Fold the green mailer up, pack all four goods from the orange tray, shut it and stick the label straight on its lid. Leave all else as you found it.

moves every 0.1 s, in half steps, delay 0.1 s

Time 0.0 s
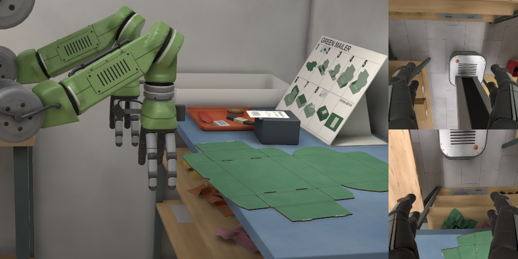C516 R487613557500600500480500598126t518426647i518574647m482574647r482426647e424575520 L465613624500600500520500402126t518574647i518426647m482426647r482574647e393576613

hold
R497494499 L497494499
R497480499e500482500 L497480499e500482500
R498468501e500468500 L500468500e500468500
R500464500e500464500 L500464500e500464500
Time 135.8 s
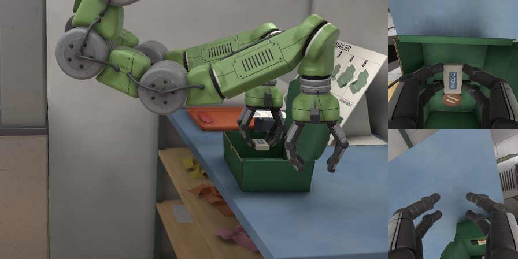C516 R567606560511599502402510518045t518470647i518531646m482531646r482470647e489572566 L550625642499600501599501511028t518522645i518478646m482478646r482522646e476578659

L498544501
L498522501
hold
hold
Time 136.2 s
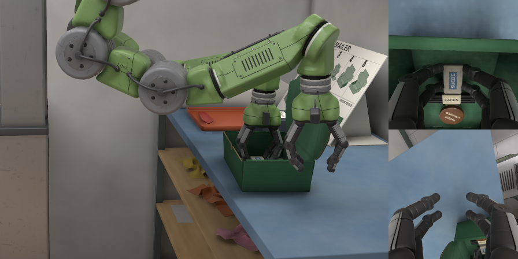C516 R567606560511599502402510518045t518470647i518531646m482531646r482470647e489572566 L550633642500600500599500511028t518522645i518478646m482478646r482522646e475581659

Li500543475r500458476
hold
L498500501
Lt500484494i500524491m500524491r500476491
Lt500499500i500501500m500501500r500499500
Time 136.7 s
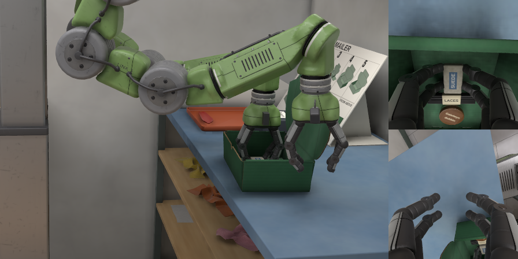C516 R567606560511599502402510518045t518470647i518531646m482531646r482470647e489572566 L550633643500600500599500511028t518522645i518477646m482478646r482522646e475581659

Lt500501500i500499500m500499500r500501500
Lt500501500i500499500m500499500r500501500
Lt500502500i500499500m500499500r500501500
Lt500502500i500498500m500498500r500502500
Lt500509500i500492500m500492500r500509500
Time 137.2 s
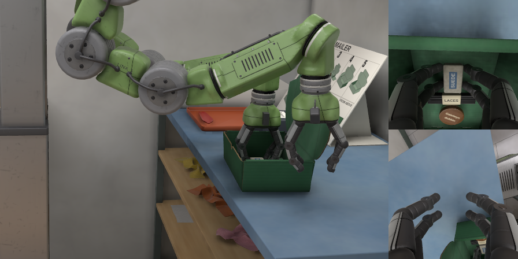C516 R567606560511599502402510518045t518470647i518531646m482531646r482470647e489572566 L550633643500600500599500511035t518525646i518474646m482474646r482525646e475581659

Lm500492500r500509500
Lr500507500
hold
L498488501
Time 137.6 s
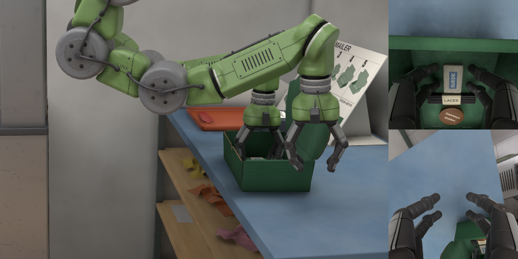C516 R567606560511599502402510518045t518470647i518531646m482531646r482470647e489572566 L550633643500600500599500511050t518533646i518467646m482467646r482533646e475581659

L498466501
L498444501
L496430501
L498424501
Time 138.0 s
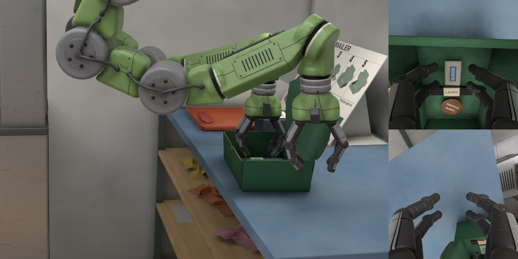C516 R567606560511599502402510518045t518470647i518531646m482531646r482470647e489572566 L550623643501600500599499511050t518533646i518467646m482467646r482533646e476577659

L498422501
L495430523
L489444560
L480464590
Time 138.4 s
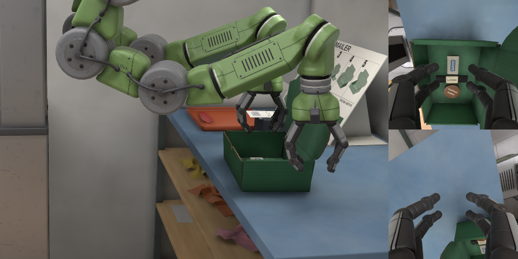C516 R567606560510599502402510518045t518470647i518531646m482531646r482470647e489572566 L549609648501600500599499511050t518533646i518467646m482467646r482533646e476569661

L470478599
L465488601
L460496601
Re502498499 L456500602503498501500e469510522
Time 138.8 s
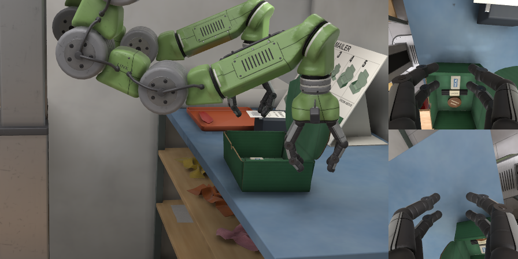C516 R567606560511599502402510518045t518470647i518531646m482531646r482470647e489572566 L542606668501600499599499511050t518533646i518467646m482467646r482533646e469567666

L456500602
L458502601
L463500602
L468502604
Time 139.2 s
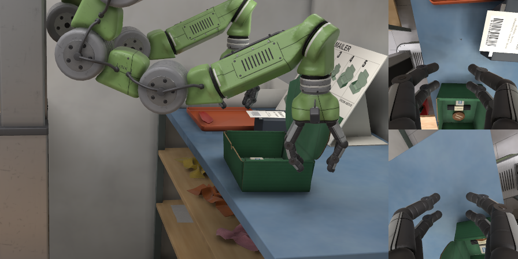C516 R567606560511599502402510518045t518470647i518531646m482531646r482470647e489572566 L534606689501600500599499512050t518533646i518467646m482467646r482533646e463568670

L477502606501498502500
L484500608
L486498609
L486500609
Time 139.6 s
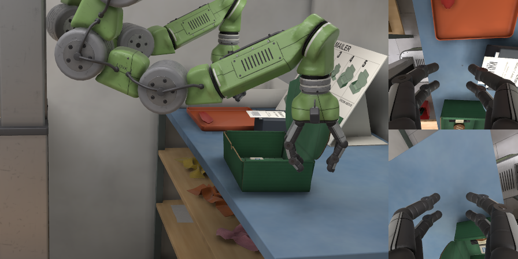C516 R567606560511599502402510518045t518470647i518531646m482531646r482470647e489572566 L530606711500600499599500513050t518533646i518467646m482467646r482533646e466566676

L485500607
L487502607504498499500
L487504607
L487518600
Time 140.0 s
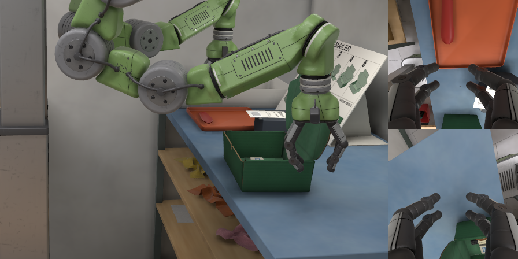C516 R567606560511599502402510518045t518470647i518531646m482531646r482470647e489572566 L528606733500600499599500514050t518533646i518467646m482467646r482533646e471564685

L489538592
L490556583502500499500
L491568578
L492558561
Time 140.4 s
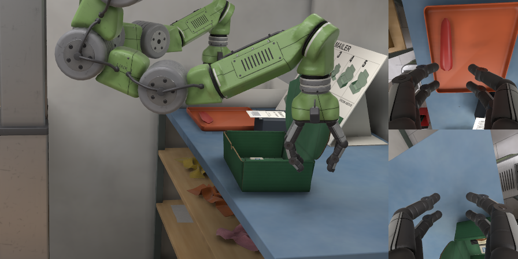C516 R567606560511599502402510518045t518470647i518531646m482531646r482470647e489572566 L526617751499600499599501514050t518533646i518467646m482467646r482533646e475567695

L495530531
hold
hold
hold
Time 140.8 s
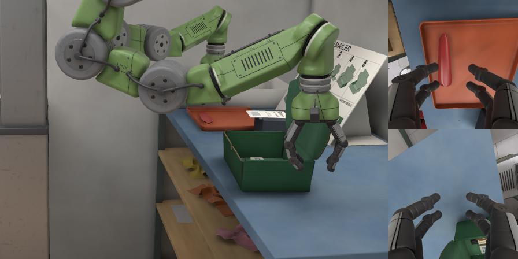C516 R567606560511599502402510518045t518470647i518531646m482531646r482470647e489572566 L525621755500600500599500514050t518533646i518467646m482467646r482533646e475569697

hold
L511522501t500498500i500502500m500502500r500498500
L522544504t500495500i500508499m500508499r500492499
L518552503500502500500t500499500i500502500m500502500r500498500
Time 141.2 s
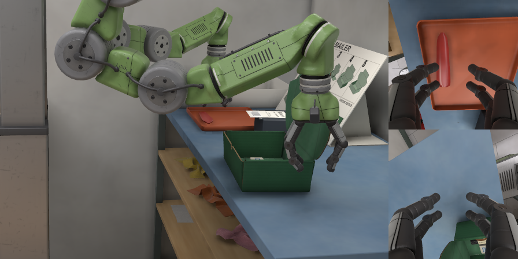C516 R567606560511599502402510518045t518470647i518531646m482531646r482470647e489572566 L527625755500600500599500514047t518532646i518469646m482468646r482531646e476571698

L506546500t500494499i500509498m500509498r500491498
L501528497t500501501i500497501m500497501r500503501
L506508498
L517502501
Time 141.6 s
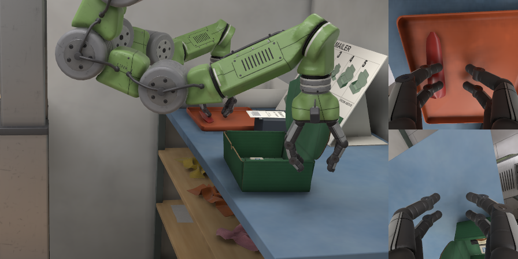C516 R567606560511599502402510518045t518470647i518531646m482531646r482470647e489572566 L529631756500600500599500513043t518530647i518471646m482473645r482529646e477573699

L528502502m500494501
L535502504i500498500m500494501
L533496504i500499500m500497501
L520482502m500500501
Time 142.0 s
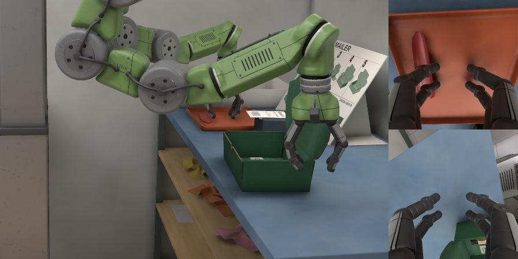C516 R567606560511599502402510518045t518470647i518531646m482531646r482470647e489572566 L536632757499600500599501513047t518531647i518468647m482467647r482531647e482571701

L501466497m500502500
L477460495
L456464493
L445466492
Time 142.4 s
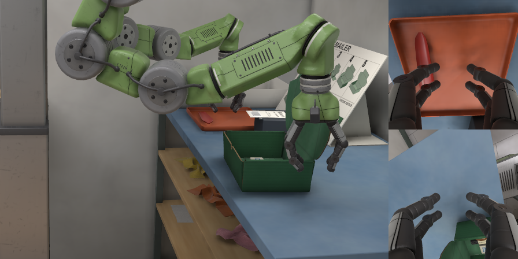C516 R567606560511599502402510518045t518470647i518531646m482531646r482470647e489572566 L532625756500600500599500513047t518531647i518468647m482468647r482531647e480570700

L448468493
L467480494
hold
hold
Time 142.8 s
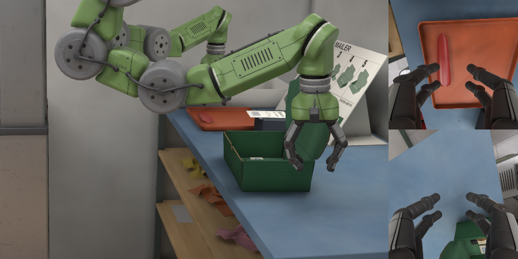C516 R567606560511599502402510518045t518470647i518531646m482531646r482470647e489572566 L525621755500600500599500513047t518531647i518468647m482468647r482531647e475569697

hold
L509520501500498500500
L517542501
L513552500
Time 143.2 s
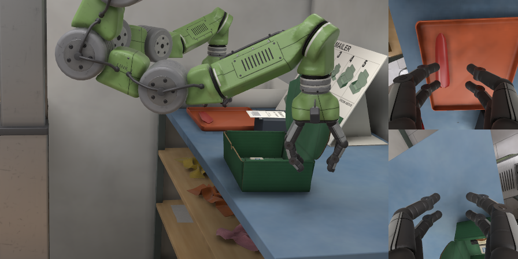C516 R567606560511599502402510518045t518470647i518531646m482531646r482470647e489572566 L527625755500600500599500514047t518531647i518468647m482468647r482531647e476571698

L506546500
L502528499
L506508498
L516506499
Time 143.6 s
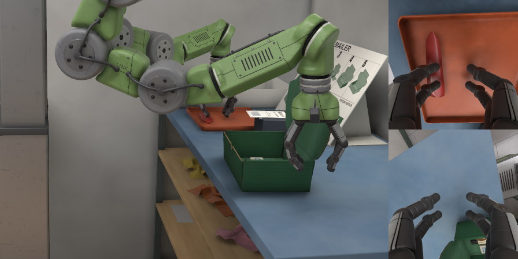C516 R567606560511599502402510518045t518470647i518531646m482531646r482470647e489572566 L529631756500600500599500514047t518531647i518468647m482468646r482531647e477573699

L528506502
L535506504
L535502504
L521490502m500504500
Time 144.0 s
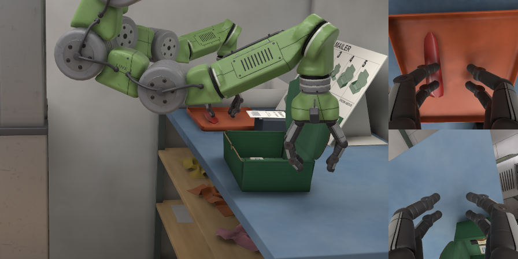C516 R567606560511599502402510518045t518470647i518531646m482531646r482470647e489572566 L535631756499600500599501514047t518531647i518468647m482466647r482531647e482571701

L504474499
L478462496m500502500
L454462493m500499500
L443466491m500499500
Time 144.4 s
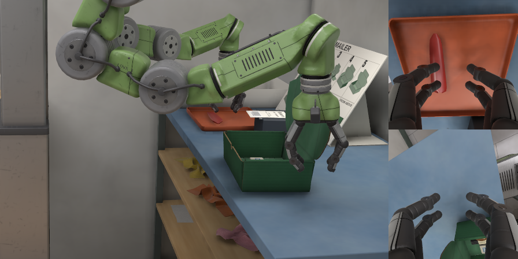C516 R567606560511599502402510518045t518470647i518531646m482531646r482470647e489572566 L532625756500600500599500514047t518531647i518468647m482469647r482531647e479570700

L447468491
L468478493
L487492498
hold
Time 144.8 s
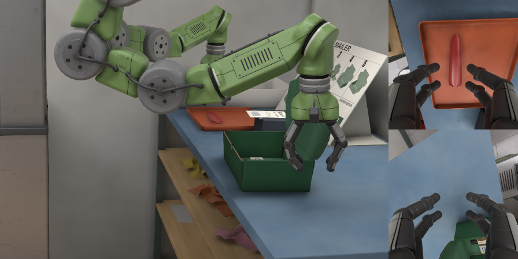C516 R567606560511599502402510518045t518470647i518531646m482531646r482470647e489572566 L525621755501600500599499514047t518531647i518468647m482469647r482531647e475570697

hold
Lt501501500
Lt501507502i500494502m500494502r500506502
Lt500519503i500480503m500480503r500520503
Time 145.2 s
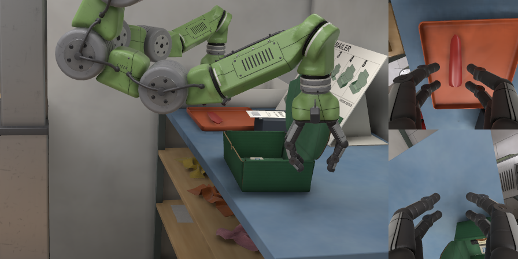C516 R567606560511599502402510518045t518470647i518531646m482531646r482470647e489572566 L525621755500600500599500514049t519533647i518467647m482468647r482532647e475570697

Lt500532502i500467502m500466502r500534502
Lt500535498i500464498m500464498r500536498
hold
Lt500513497m500487497
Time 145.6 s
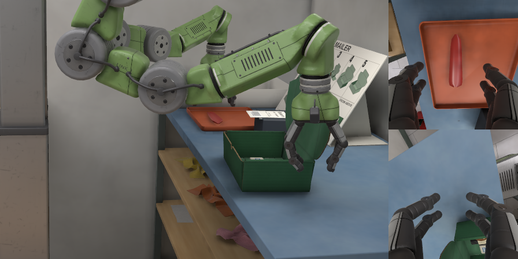C516 R567606560511599502402510518045t518470647i518531646m482531646r482470647e489572566 L525621755500600500599500514123t519570648i518431648m482431648r482569648e475570697

hold
Lr500502499
hold
L499500498t500494500i500502500m500503500r500498500
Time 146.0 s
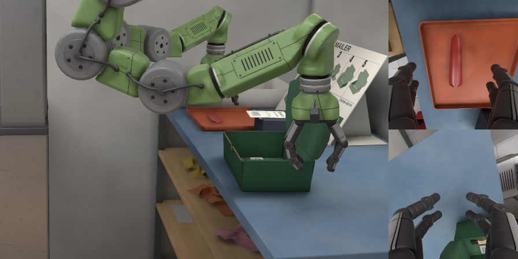C516 R567606560511599502402510518045t518470647i518531646m482531646r482470647e489572566 L525621755500600500599500514126t519574647i518427647m482426647r482574647e475570697

L501508497500498500500t500488500i500508500m500509500r500492500
L503514497t500488500i500511500m500512500r500488500
L503520497500498500500t500490500i500511500m500511500r500489500
L504520499t500494500i500510500m500511500r500489500
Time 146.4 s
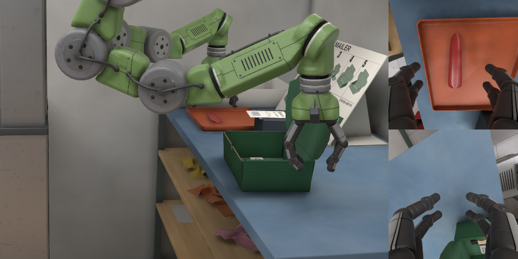C516 R567606560511599502402510518045t518470647i518531646m482531646r482470647e489572566 L526624755500600500599500515108t519561647i518437647m482438647r482562647e476571697

L504520499500498500500t500495500i500510500m500511500r500489500
L504518499t500496500i500511500m500511500r500489500
L501520497t500495500i500510500m500511500r500489500
L499520498t500493500i500511499m500511497r500489497
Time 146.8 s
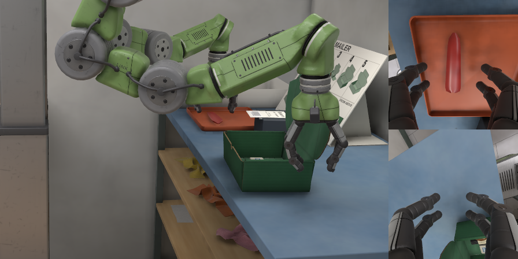C516 R567606560511599502402510518045t518470647i518531646m482531646r482470647e489572566 L527628755500600500599500516090t519555647i518449647m482450647r482550647e476573698

L499520498t500492500i500511494m500511493r500489493
L499518498t500492500i500511490m500512488r500488488
L497520499t500492497i500512485m500511486r500489486
L497520499t500492493i500504493m500504493r500496493
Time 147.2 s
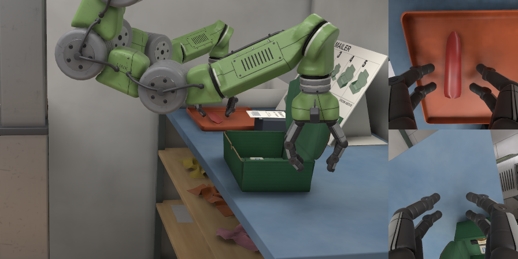C516 R567606560511599502402510518045t518470647i518531646m482531646r482470647e489572566 L527633755500600500599500516065t519545647i518464638m482466636r482534636e476574697

L497522499t500491491i500504494m500503495r500497495
L497522499t500490488i500502497
L497518499500498500500t500494494
L495512497t500496496
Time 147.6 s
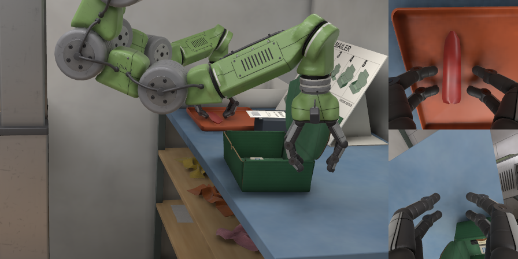C516 R567606560511599502402510518045t518470647i518531646m482531646r482470647e489572566 L527636755501600501599499516050t518535634i518469631m482469631r482531631e476576697

Lt500497497
Lt500496499i500502499m500501499r500498499
Lt500497501i500506498m500504498r500494498
Lm500505499
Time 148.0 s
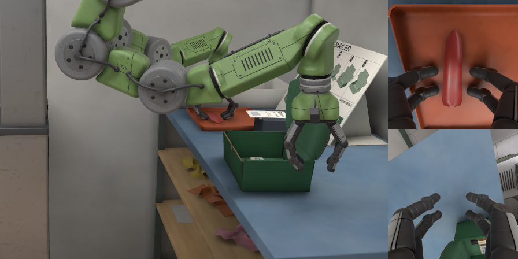C516 R567606560511599502402510518045t518470647i518531646m482531646r482470647e489572566 L527637755500600500599499517045t518532632i518471630m482470630r482530630e476576697

Lt500499501i500505499r500495499
L497500499t500498499i500504500m500504500r500496500
Lt500498498
Lt500498497r500497500
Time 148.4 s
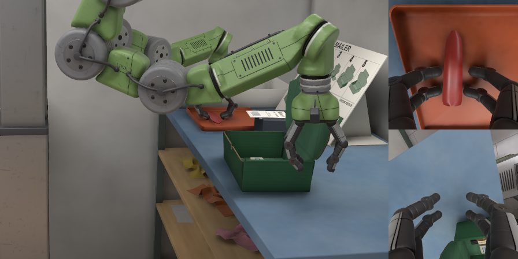C516 R567606560511599502402510518045t518470647i518531646m482531646r482470647e489572566 L527637755500600500599500517038t518530632i518476629m482475630r482524629e476576697

Li500502500m500502500
Lt500497499i500504500m500504500r500496500
Lt500497500i500504500
Lt500497500i500504500m500504500r500496500
Lm500504499
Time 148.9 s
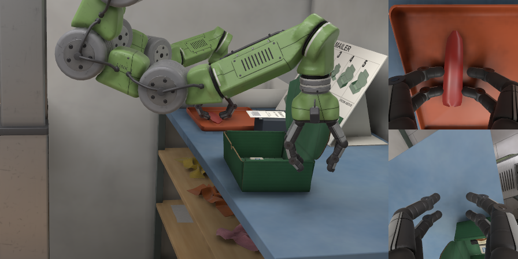C516 R567606560511599502402510518045t518470647i518531646m482531646r482470647e489572566 L527637755500600500599500517032t518527630i518479629m482477630r482522630e476576697

Lt500499500r500496499
hold
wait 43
L500498500500502500500
L498496501
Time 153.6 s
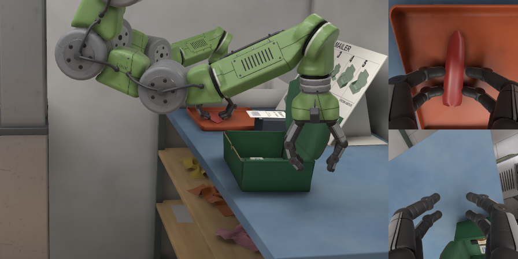C516 R567606560511599502402510518045t518470647i518531646m482531646r482470647e489572566 L527637755500600500599500517029t518526630i518481630m482477630r482522630e476576697

L498490501
L497482499
L499478498
L499476498
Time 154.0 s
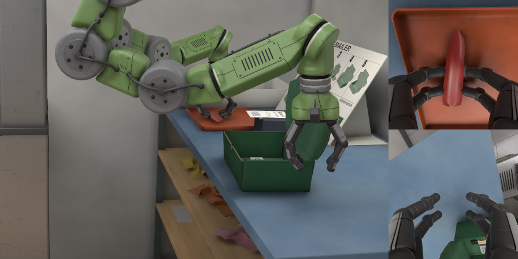C516 R567606560511599502402510518045t518470647i518531646m482531646r482470647e489572566 L527634755500600500599500516029t518526630i518481630m482477630r482522630e476575697

L499460498
L497442499
L497432499
L497434499
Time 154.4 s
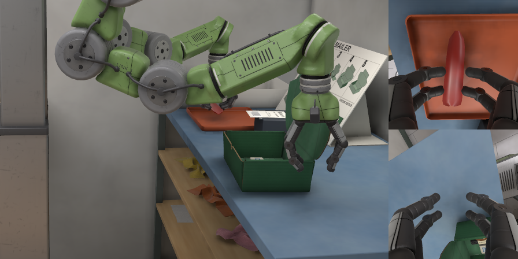C516 R567606560511599502402510518045t518470647i518531646m482531646r482470647e489572566 L527625755500600500599500516029t518526630i518481630m482477630r482522630e476571697

L497456499
hold
hold
hold
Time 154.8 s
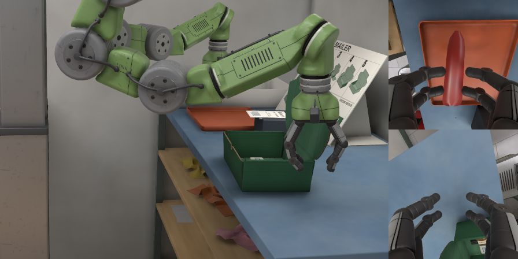C516 R567606560511599502402510518045t518470647i518531646m482531646r482470647e489572566 L527618755500600500599500516029t518526630i518481630m482477630r482522630e476568698

hold
hold
hold
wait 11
L502470466
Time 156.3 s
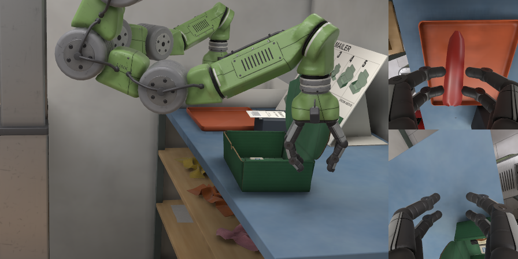C516 R567606560511599502402510518045t518470647i518531646m482531646r482470647e489572566 L527618755500600500599500516029t518526630i518481630m482477630r482522630e476568698

L506444431
L507436410
L508448405
L508468399498502501500
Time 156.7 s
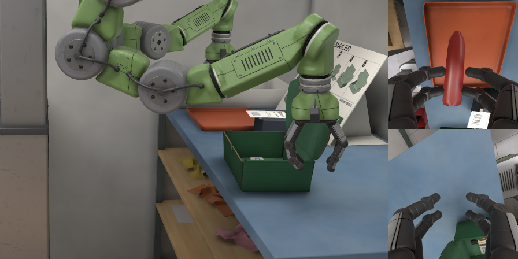C516 R567606560511599502402510518045t518470647i518531646m482531646r482470647e489572566 L529608739501600501599499516029t518526630i518481630m482477630r482522630e473566689

L509486395
L510496392
L510498390
L510500390498502501500
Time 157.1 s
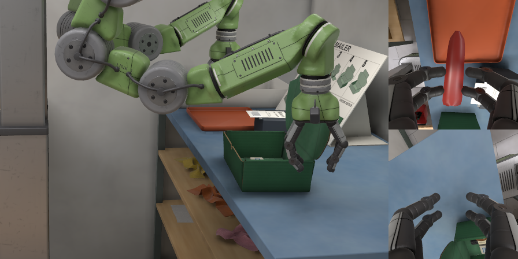C516 R567606560510599502402510518045t518470647i518531646m482531646r482470647e489572566 L531606717501600501599499515029t518526630i518481630m482477630r482522630e468567678

L510500390
L511498390498502501500
L511498390
L516500390496502501500
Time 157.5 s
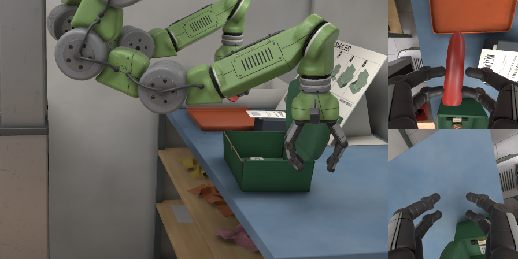C516 R567606560511599502402510518045t518470647i518531646m482531646r482470647e489572566 L534606695501600501599499514029t518526630i518481630m482477630r482522630e465568671

L523500392
L527500393498502501500
L528500395
L528498395
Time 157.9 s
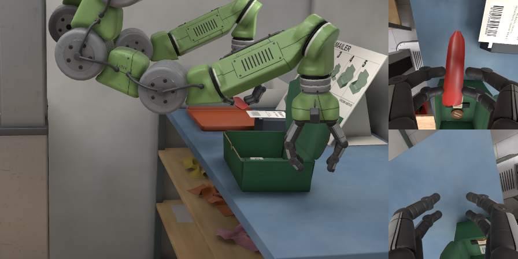C516 R567606560511599502402510518045t518470647i518531646m482531646r482470647e489572566 L540606673500600501599500513029t518526630i518481630m482477630r482522630e467569667

L528498395497502499500
L528498395t500497499i500503499m500505499r500494499e531494473
L528500395e533488471
L526504395497502499500t500497500i500501501m500500501r500500501e534490468
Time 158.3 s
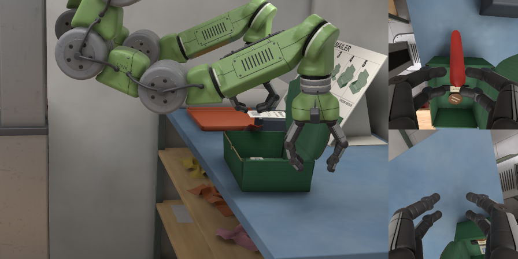C516 R567606560511599502402510518045t518470647i518531646m482531646r482470647e489571566 L546606652500600501599500512025t518524630i518483629m482482629r482517629e474568662

L524510396t500495501i500503501m500503501r500497501e533494466
L519524400t500495501m500503501r500497501
L511540408t500494501i500504501m500504501r500496501
L505558442t500495500i500504500m500504500r500496500
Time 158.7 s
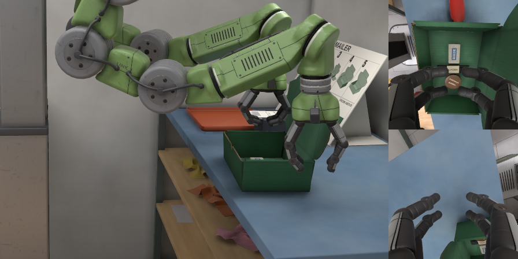C516 R567606560511599502402510518045t518470647i518531646m482531646r482470647e489571566 L551611631499600501599501511017t518518631i518486630m482484630r482514630e480569655

L499570477t500495500i500504500m500505500r500495500
L497578499t500496500i500505500m500505500r500495500
L497576503t500496500i500504500m500505500r500495500
L499560503t500496500i500504500m500505500r500495500
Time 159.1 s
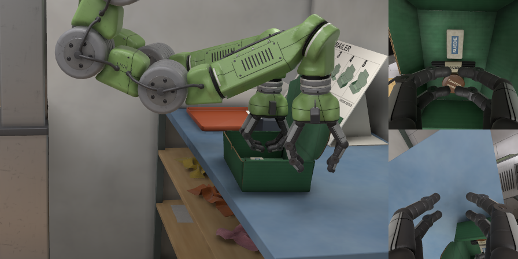C516 R567606560511599502402510518045t518470647i518531646m482531646r482470647e489571566 L551626628500600500599500511006t518513631i518491630m482490630r482509631e480577654

L499544503t500496500i500505500m500505500r500495500
L499522503t500496500m500505500
Lt500495500
Lt500495499i500502500
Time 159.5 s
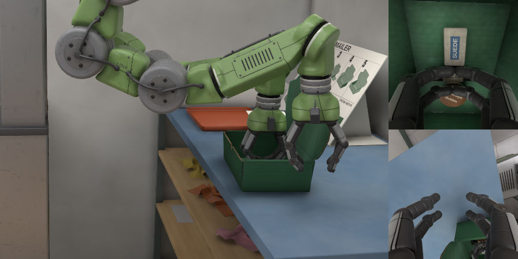C516 R567606560511599502402510518045t518470647i518531646m482531646r482470647e489571566 L551632628500600500599500511000t518508631i518494631m482493631r482506631e479580654

Lt500499499i500502499m500503498r500497498
L498500501t500498498i500505498m500506497r500494497
hold
L498474501t500500499i500502498m500503498r500497498
L498430501t500509502i500490501m500491500r500509500
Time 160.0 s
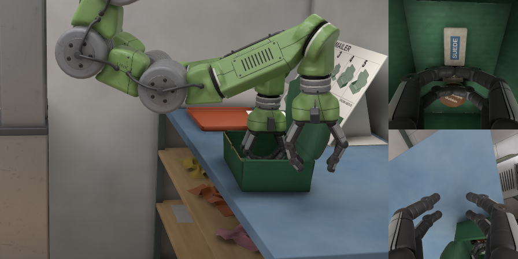C516 R567606560511599502402510518045t518470647i518531646m482531646r482470647e489571566 L551631628500600500599500511000t518508631i518495631m482494631r482506631e479580654

L495402512t500519501i500478500m500479500r500521500
L492404528t500522501i500474501m500476500r500525500
L488422554i500481500
L483446585r500510499
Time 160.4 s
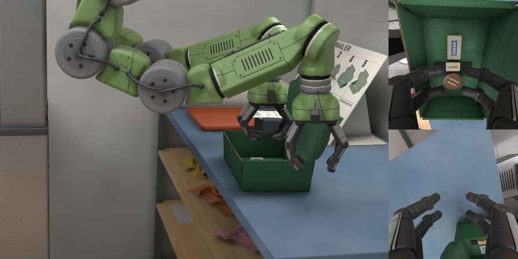C516 R567606560511599502402510518045t518470647i518531646m482531646r482470647e489571566 L550612634501600499599499511041t518529632i518472631m482473631r482528631e479571656

L477470608
L475488615t500501500
L475496615
L475500615t500500499
